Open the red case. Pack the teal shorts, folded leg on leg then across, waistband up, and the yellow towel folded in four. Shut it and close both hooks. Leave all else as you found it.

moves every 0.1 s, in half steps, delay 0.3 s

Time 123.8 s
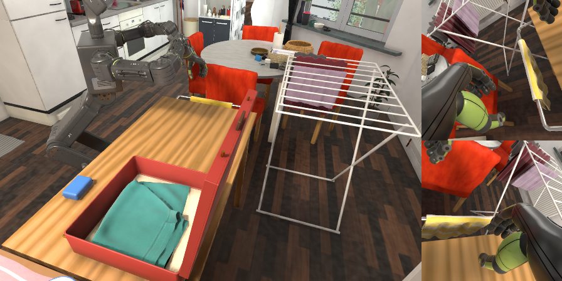C535 R483633586500600500581500559042t515518624i521576625m504575625r488576622l473578609e454593496 L466631634500600501400500500041t515481625i521425625m504425625r487424622l472422609e397599695

hold
R504502501500498500500t500495500i500505500m500505500r500505500l500505500 L499502498500506500500t500505500i500495500m500496500r500495500l500496500
R513508506500496500500 L501508496500514500500m500495500
R518514511500494500500l500504500 L504514494500522500500l500496500
R525518513500494500500 L504518494500528500500t500502500
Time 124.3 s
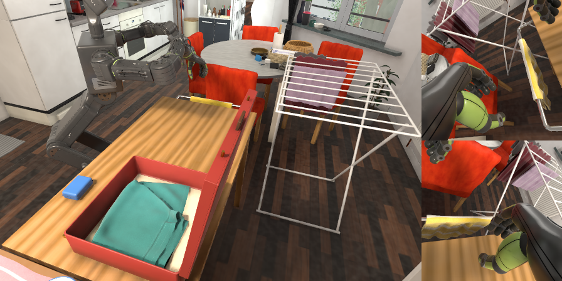C535 R483633586500600500580500559042t515518624i521576625m504575625r488576622l473578609e454593496 L466631634500600500400500500042t515481625i521425625m504425625r487424622l472422609e397599695

R528520514500494500500 L504520492499530498500
R528520514500492500500 L506520492499530498500
R527520512502492499500 L505520490500530500500
R527520512502492499500 L505520490500532500500
R528518514499492498500 L503520491499532498500
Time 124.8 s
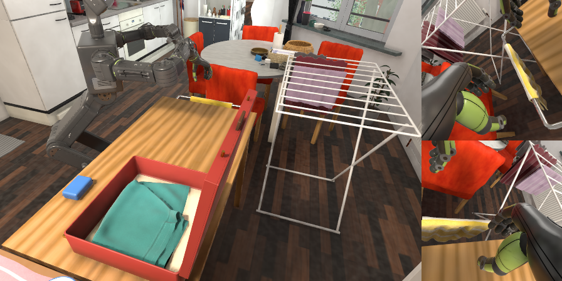C535 R490638589500600500577501564052t515514624i521580625m504580625r487580622l472583609e456596499 L468636632500600500403500523051t515486625i521420625m504420625r487420622l472417609e396603695

R528520514499492498500 L504522492497530499500
R528520514500494500500 L504520492500530500500
R527520512500494500500 L505520490500530500500
R527520512502492499500 L505520490500530500500
R527520512502492499500 L506522492500530500500
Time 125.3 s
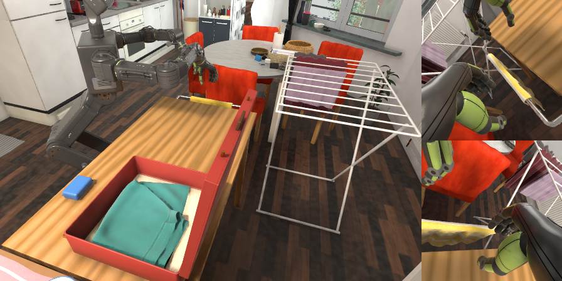C535 R498644593500600500572500570052t515514624i521580625m504580625r487580622l472583609e457599503 L470643630500600500413500550051t515486625i521420625m504420625r487419622l472417609e396608695

R528518514500492500500e507506523 L506520492500530500500e510510491
R528518514500492500500 L504520492500530500500
R528518514501492497500 L504520492499530498500
R526520515502494499500 L505522490499532498500
R527520512500494500500 L505520490500532500500
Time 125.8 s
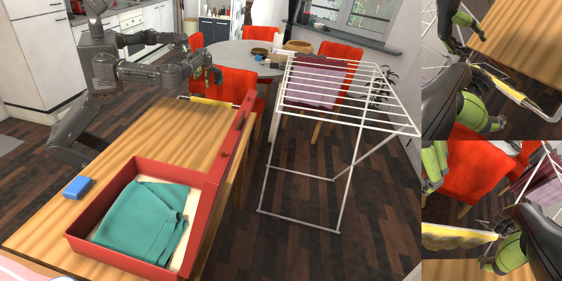C535 R506650596499600500567501574052t515514624i521580625m504580625r487580622l472583609e459603508 L472649628500600501431499573051t515486625i521420625m504420625r487419622l472417609e398611693

R527520512500492500500 L505520490500530500500
R527520512499492498500 L506520492500530500500
R528518514501492497500 L503520491500530500500
R528518514502492499500 L503520491500530500500
R528520514500492500500 L505520490500530500500
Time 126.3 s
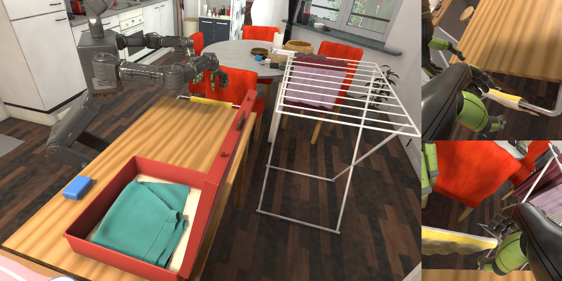C535 R514656600499600500561500579052t515514624i521580625m504580625r487580622l472583609e461606515 L474655625500600500455500589051t515486625i521420625m504420625r487419622l472417609e402616689

R526520515500494500500 L506520492500532500500
R528520514500494500500 L504520492500532500500
R530518513501492497500 L503520491499530498500
R525518513501492497500 L505520490499528498500
R520514510500494500500 L504516492500524500500
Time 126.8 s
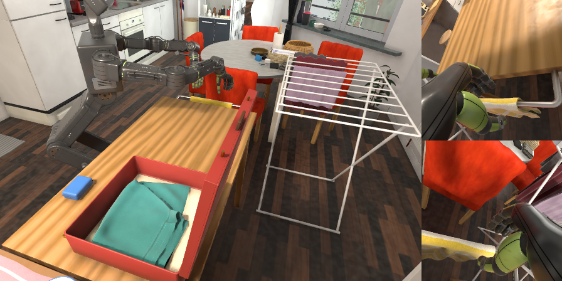C535 R522662604499600500556500583052t515514624i521580625m504580625r487580622l472583609e461610524 L476661623500600500483500598051t515486625i521420625m504420625r487419622l472417609e408619681

R515510506500496500500 L501510496502518499500
R505504503 L499504498502510499500e509490489
R500500500
hold
hold
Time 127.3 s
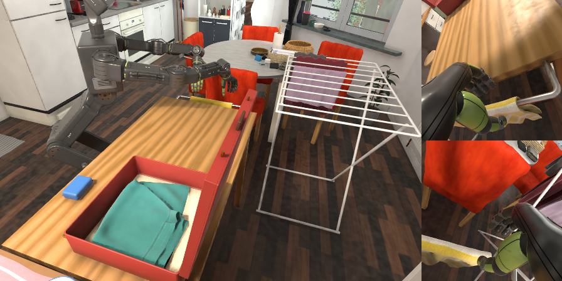C535 R528667606499600500551500586052t515514624i521580625m504580625r487580622l472583609e461613536 L477665621500600500504500600051t515486625i521420625m504420625r487419622l472417609e413621674

R499504496500498500500 L499506498500502500500
R501512491500496500500 L499516496500504500500
R504522486500494500500 L500526494500508500500
R506526481500492500500 L502532493500512500500
R506530481500492500500 L500534494500512500500
R505532484500494500500 L500536494500510500500
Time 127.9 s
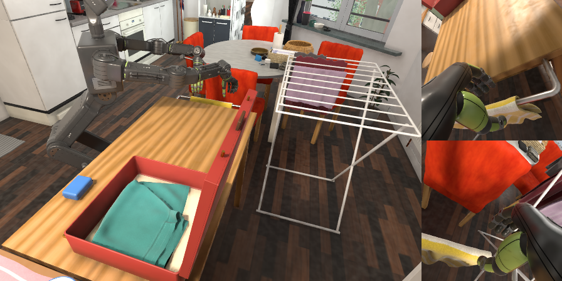C535 R529668606500600500550500586052t515514624i521580625m504580625r487580622l472583609e460615537 L477666621500600500506500600051t515486625i521420625m504420625r487419622l472417609e414621673

R503534489 L499536496
R499536496 L497534499
R496530499 L496528501
R496518501 L498520501
R497508499 L498510501
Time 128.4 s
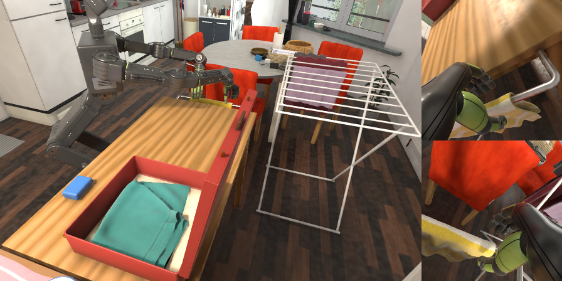C535 R531677601499600500545500589052t515514624i521580625m504580625r487580622l472583609e459619540 L478677619499600500515500599051t515486625i521420625m504420625r487419622l472417609e415625667

R496500499
hold
hold
hold
hold
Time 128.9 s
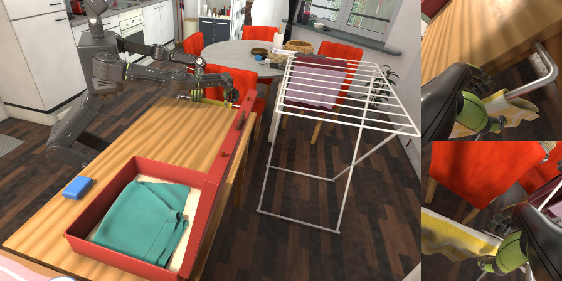C535 R531683601499600500545500589052t515514624i521580625m504580625r487580622l472583609e458621543 L478682619500600500515500599051t515486625i521420625m504420625r487419622l472417609e415627666

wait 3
Rt500506500i500495500m500495500r500495500l500495500 Lt500494500i500505500m500505500r500505500l500506500
hold
R496496499t500506500i500495500m500496500r500495500l500495500 Li500505500m500505500r500506500l500506500
Rt500504500i500495500m500496500r500495500l500495500 Lt500495500i500505500m500505500r500506500l500506500
Rt500504500i500495500m500496500r500495500l500495500 Li500505500m500505500r500506500l500506500
Rt500504500i500495500m500496500r500495500l500495500 Lt500495500i500505500m500505500r500506500l500506500
Rt500504500i500496500m500496500r500495500l500495500 Lt500495500i500505500m500505500r500506500l500505500
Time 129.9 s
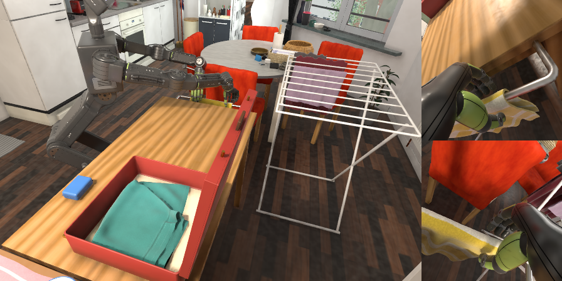C535 R531683601500600500545500589041t515519624i521575625m504575625r488576622l472578609e458621542 L478682619500600500515500599041t515481625i521425625m504425625r487425622l472423609e415627666

Rt500504500i500496500m500496500r500494500l500495500 Lt500495500i500505500m500505500r500506499l500505500
Rt500505500i500496500m500496500r500494500l500495500 Lt500495500i500505500m500505500r500507499l501505500
Rt500505500i500496500m500496500r500494500l500495500 Lt500494500i500505500m500505500l501505500
Rt500505500i500495500m500496500r500494500l500495500 Lt500494500i500505500m500505500r500506499l500505500
Rt500505500i500495500m500496500r500494499l500495500 Lt500493499i500505500m500506500r500501499l500504500
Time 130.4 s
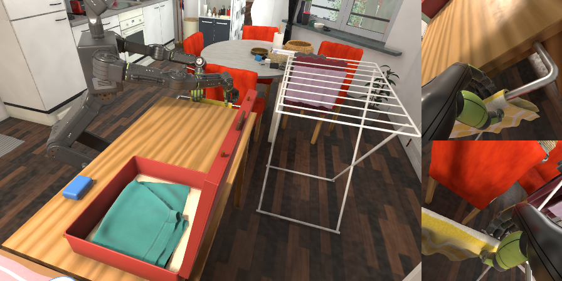C535 R531683601500600500545500589028t515525625i521568625m504569625r488567622l472569609e458621542 L478682619500600500515500599026t515474625i521433625m504433625r487433622l472432609e415627666

R495498497t500505500i500495500m500496500r500493499l500495500 L498498501t500496499i500506500m500507499l500504500
Rt500506499i500495500m500495500r500498499l501495500 Li500506500m500505499l500505500
Rt500507499i500495500m500495500l501495500 Li500508499m500502498
Ri500494500m500494500l500495500 Li500509499l500505500
Rt501503499i500492499m500498499l500495500 Lt500491498i500506498m500505498
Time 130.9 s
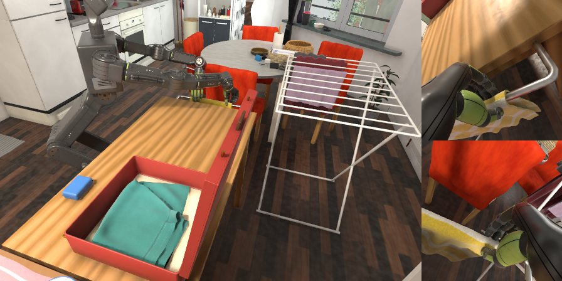C535 R531682601500600500545500589017t515530625i521561626m504563625r487562622l472561609e458621542 L478682619500600500516500599019t515472625i521439626m504437627r487434622l472440609e415627666

Ri500491499l500495500 Lt501487497i499508497m500506499
R497502497500500500500t501507498i499494498m501496498l500498500 Lt501486497
Rt501511498i499492497m501495499
Rt502513497i499491497m500495499r500499500 Li499508497
Rt502513497i499491497 Li499509497m501506498
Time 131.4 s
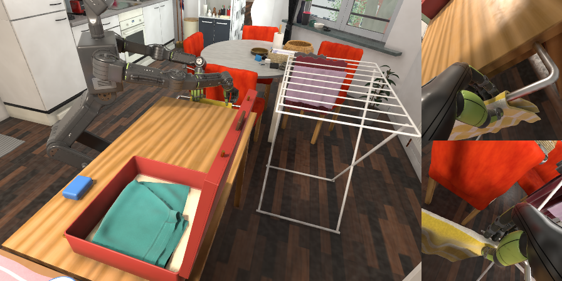C535 R531682601500600500545500589015t514531625i522559627m503562626r487561622l472554609e458621542 L478682619500600500516500599018t515473625i522441627m504438626r487434622l472445609e415627666

hold
Rr500499500
hold
Rr500498499
hold
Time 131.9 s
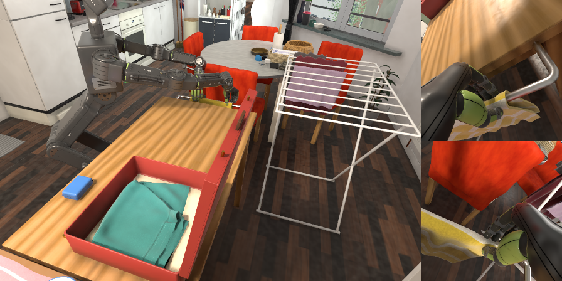C535 R531682601500600500545500589013t514532625i521558627m504561626r487561622l472553609e458621542 L478682619500600500516500599017t515472625i521441626m504438627r487434622l472445609e415627666

hold
hold
Rr501500500
hold
hold
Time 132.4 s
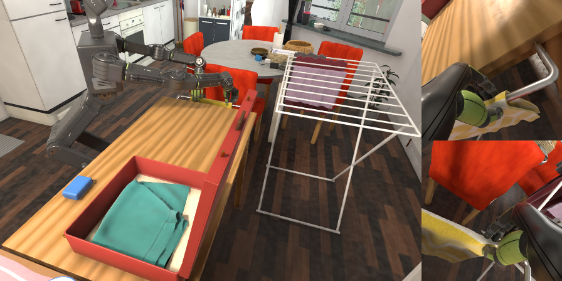C535 R531682601500600500545500590012t513532625i521558627m504561626r487560621l472553609e458621542 L478682619500600500516500599017t515472625i521441626m504438627r487434622l472445609e415627666

hold
hold
hold
hold
hold
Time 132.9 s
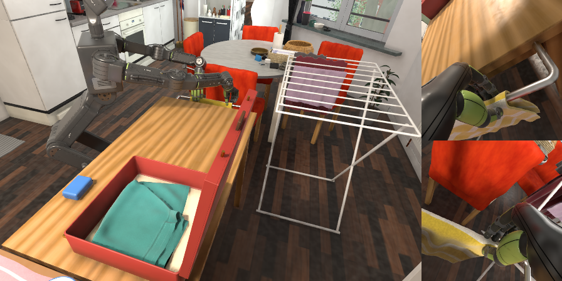C535 R531682601500600500545500590012t513532625i521558627m504561626r488560621l472553609e458621542 L478682619500600500516500599017t515472625i521441626m504438627r487434622l472445609e415627666

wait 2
R497502497 L499498504
R497500497 L499496504
R497496497 L499492503
Rm501495498 L499490503
R495494497 L499490503
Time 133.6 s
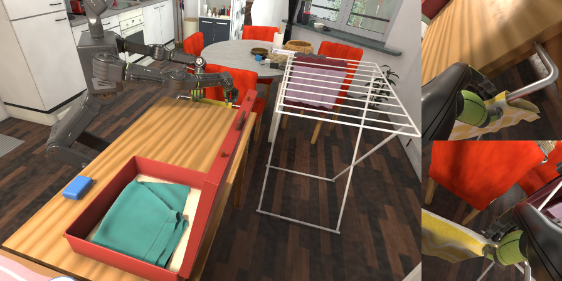C535 R531682601500600500545500590012t513532625i521558627m504561626r488560621l472553609e458621542 L478682619500600500516500599017t515472625i521441627m504438627r487434622l472445609e415627666

R495494497t503511497 L499490503
Rm500496499 L499492503t502487497
R496496499 L499494503l500501500
R496494499 L499496503
R496494499i500494498l500499500 L498496501m500505498
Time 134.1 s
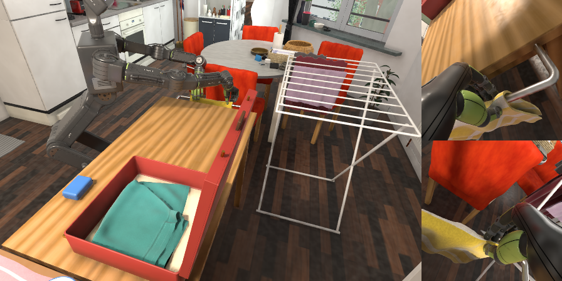C535 R531680601500600500545500589006t514537624i521555626m504560626r488560621l472553609e459621541 L478680619500600500516500599014t514469625i521442626m504439626r487435621l472446609e415627666

R497494499 L498494501
R497492499 L498494501m500505498
R496490499 L499494503i500507498
R496492499 L499492503
R496492499 L498492501i500507498l500501500
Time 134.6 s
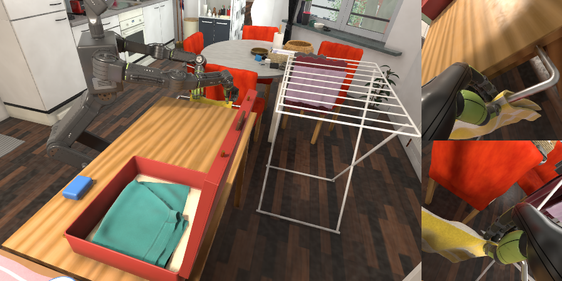C535 R531680601500600500545500589005t514537624i521555626m504558626r488560621l472552609e459620540 L478679619500600500515500599008t515465624i521443626m504441626r487435621l472447609e415626667

R496492501 L498494501
Lt501493498m500502500
Li499506498
hold
Lt501492498m500502499
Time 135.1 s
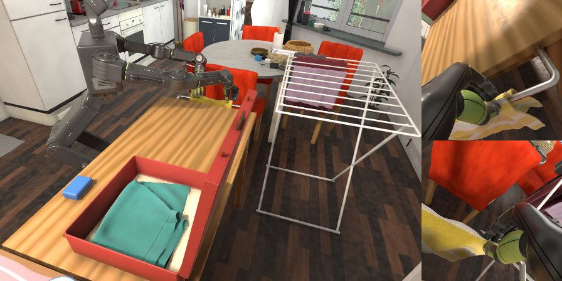C535 R531678601500600500545500589004t514537624i521555626m504558625r488560621l472552609e459620539 L478677619500600500515500599005t515464624i521445626m504443625r487435621l472448609e415625667

Li500506498l500501500
hold
L496498499
hold
L497498499
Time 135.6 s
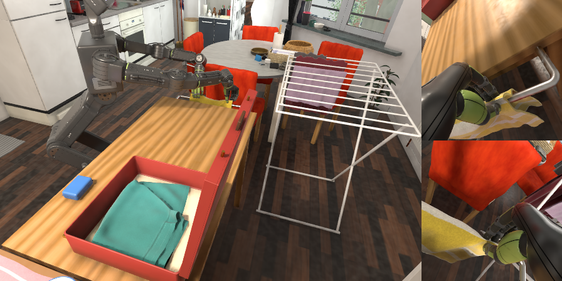C535 R531678601500600500545500589004t514537624i521555626m504558625r488560621l472552609e459620540 L478677619500600500515500599004t514464624i521445626m504444625r487435621l472448609e415625667

L497498499
hold
hold
hold
hold
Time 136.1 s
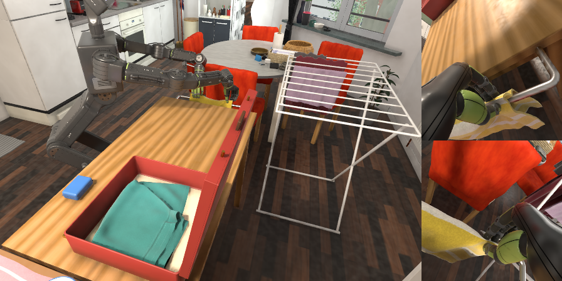C535 R531678601500600500545500589004t514537624i521555626m504558625r488560621l472552609e459620540 L478677619500600500515500599004t515464624i521445626m504444625r487435621l473449609e415625667

hold
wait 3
R497494499t502514495i499491496m500496498 Lt502486496i499510497m500504499r501501500
R497490499t503521492i499487495m500494498r500498500 L497496499t503479492i499514495m500506498r501502499
R496490499t503522491m500494497 Lt503478491
R496492499 L497494499t503478491i498515494m500506497r500502500l500501500
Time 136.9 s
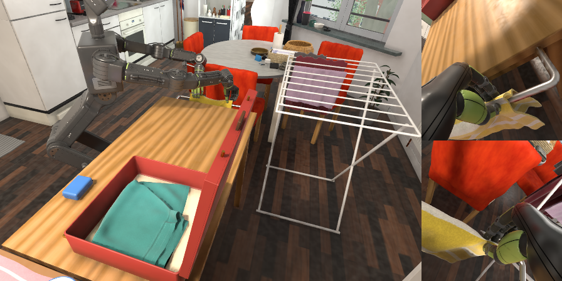C535 R531678601500600500545500589004t514537624i521555626m504558625r488560621l472552609e459620539 L478677619500600500515500599004t515464624i521445626m504444625r487435621l473449609e415625667

R496490499i498486494m500494497r500498499 L497490499r500501500
R496484499 L498486501t503478491
R495476497e504484494 L496478501r500501500l500501500
R496470499 L496472501
R497466499 L498466501
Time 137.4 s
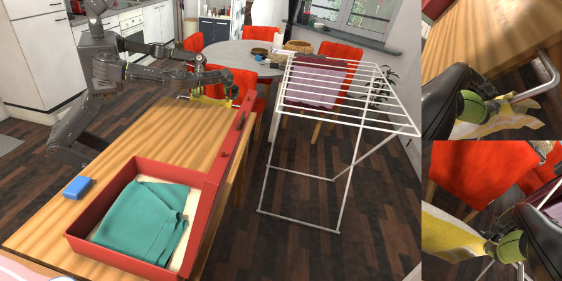C535 R531677601500600500545500589002t514538624i522555626m504557625r488558621l472552609e459619539 L478677619500600500515500599002t514463624i521446626m504445625r488437621l473449609e415625667

R496462499 L498462501t503477491r500501500
R496460499 L497458499e507476502
R496460499 L497460499m501506498r500501500e505476503
R496466499 L498466501
R497474499 L498474501r500501500
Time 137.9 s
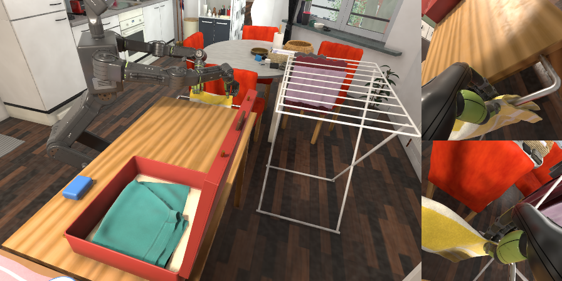C535 R531669601500600500545500589002t514539624i521555626m503557625r488556620l472552609e460615536 L478669619500600500515500599002t514463624i520446626m504445625r488439621l473450609e416622669

R497484499 L497484499m500507497
R496492499 L497494499
Lr500501500
Li500516494
hold
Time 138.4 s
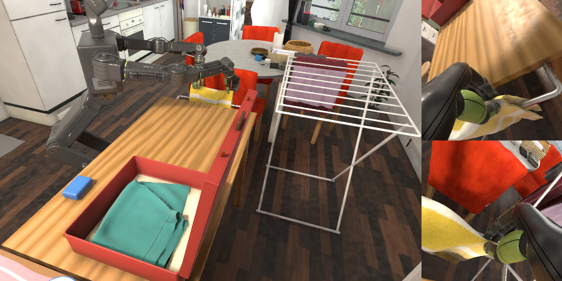C535 R531662601500600500545500589002t514539624i521555626m503557625r488556620l472552609e461611535 L478662619500600500515500599002t514463624i520446626m504445625r488440621l473451609e416618669

Lt503477491r500501500
hold
hold
Lr500501500
hold
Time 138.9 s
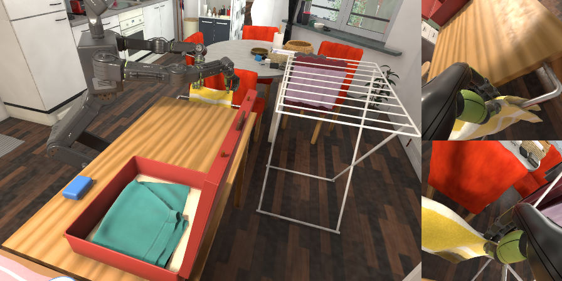C535 R531662601500600500545500589002t514539624i521555626m503557625r488556620l472552609e461611535 L478662619500600500515500599002t515463624i523447626m504445625r488441621l473451609e416618669

hold
Lr500501500
hold
hold
R497494499 L498494501r500501500
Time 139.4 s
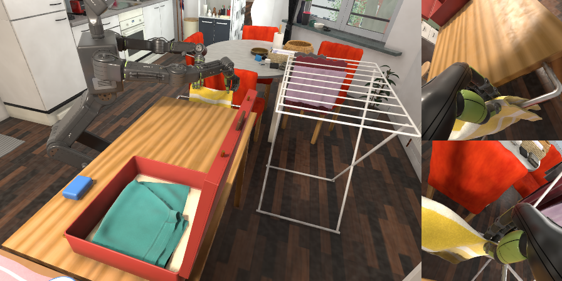C535 R531662601500600500545500589002t514539624i521555626m503557625r488556620l472552609e461611535 L478662619500600500515500599002t515464624i523447626m504445625r488442621l473451609e416618669

R497482499 L498482501
R496464501 L497464499
R496444499 L496444499r500501500
R496430499 L496430499
R496424499 L498426501
R496424499 L498424501r500501500e505456496
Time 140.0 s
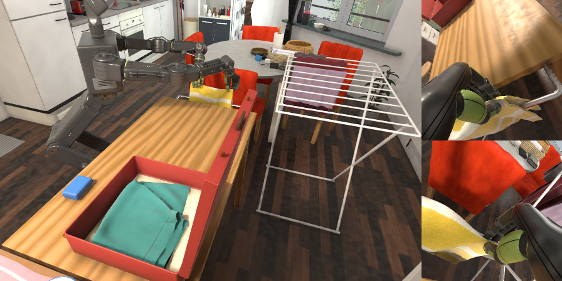C535 R531659601500600501545500589002t514539624i521555626m503557625r488556620l472552609e461610535 L478659619500600500515500599002t515464624i523447626m504445625r488444621l473451609e416616670

R496424499497500499500 L497424499
R496424499e498454520 L497424499
R496424499e494452519 L497424499r500501500
R495424497 L497424499
R494426494 L496426493
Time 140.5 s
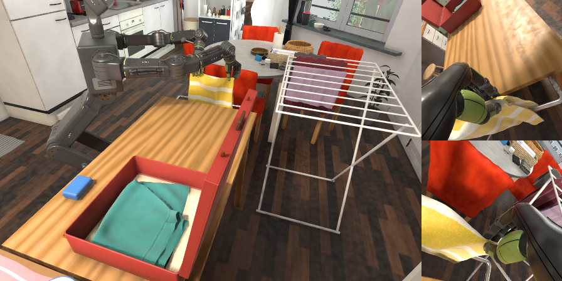C535 R531640601500600500545500589002t514539624i521555626m503557625r488556620l472552609e461601535 L478639619500600500515500599002t515464624i523447626m504445625r488445621l473451609e418606670

R492428488 L494428487r500501500
R491442486 L493440485
R492458490 L494458489
R496478495 L496478495m501507497r500501500
R496490499
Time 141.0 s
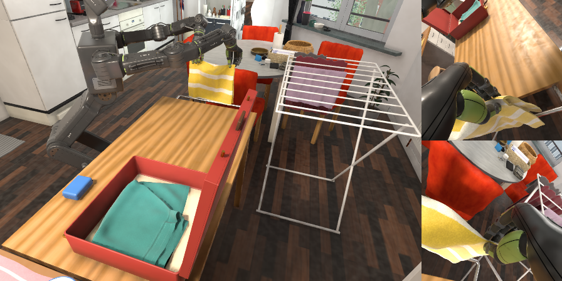C535 R531620600500600500545500589002t514539624i521555626m503557625r488556620l472552609e460589539 L477620617500600500515500599002t515463624i523447626m504445625r488446621l473451609e419596666

R496498499 Lt502476490
Lr500501500
hold
hold
Lr500501499
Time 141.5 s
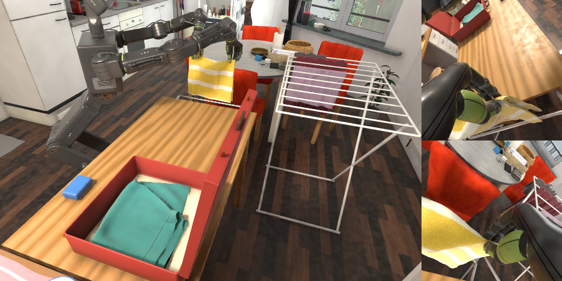C535 R530615599500600500545500589002t514539624i521555626m503557625r488556620l472552609e459586539 L477615616500600500515500599002t515464624i523447626m504446625r488447621l473451609e420593664

R494500500
hold
hold
R496498499
hold
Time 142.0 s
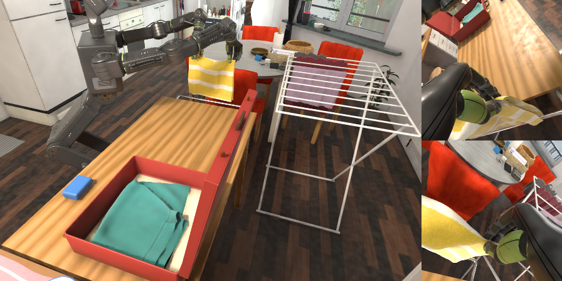C535 R530615598500600500545500589002t514539624i521555626m503557625r488556620l472552609e459586539 L477615616500600500515500599002t515464624i523447626m504446625r488448620l473451609e420593664

hold
hold
hold
hold
hold
